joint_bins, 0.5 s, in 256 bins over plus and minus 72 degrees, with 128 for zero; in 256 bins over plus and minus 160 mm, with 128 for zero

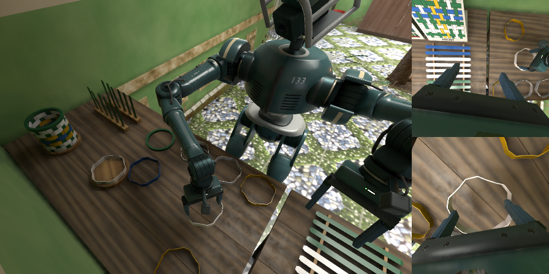R joints 85 17 -95 78 -94 77 7, 524 -32 68, 6 8 -99, 82 -58 0, 104. L joints 128 59 -107 106 -79 81 31, 487 268 319, 38 -10 -92, -25 -97 0, 90. Torso joints 350. Base. Camera 761 125 732, -57 -37 -74, -56 83 2

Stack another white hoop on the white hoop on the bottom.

128 157 130 131 131 128 115 248 128 128 128 128 128 128 128 208 128 128 128 128
